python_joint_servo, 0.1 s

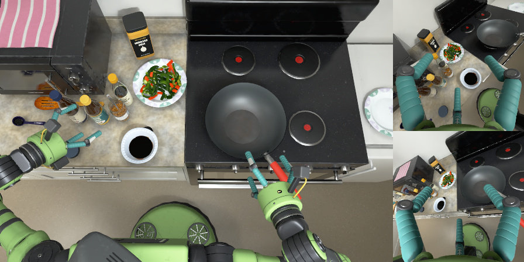R joints -22 75 94 143 -72 91 29, 320 -314 435, 84 21 -50, 27 -96 5, 102. L joints 58 58 -13 139 83 -82 -133, 434 155 394, 68 -54 -50, -48 -84 26, 102. Torso joints 824. Camera 185 -160 1121, 30 1 -95, 1 -100 -1
right.servo_j([-0.387, 1.314, 1.635, 2.501, -1.265, 1.590, 0.513])
right.gripper.move(0.102)
left.servo_j([1.009, 1.020, -0.235, 2.424, 1.456, -1.437, -2.324])
left.gripper.move(0.102)
torso.move(0.824)

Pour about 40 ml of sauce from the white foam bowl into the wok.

right.servo_j([-0.389, 1.333, 1.646, 2.485, -1.259, 1.594, 0.518])
left.servo_j([1.040, 1.013, -0.244, 2.412, 1.467, -1.451, -2.320])
torso.move(0.848)
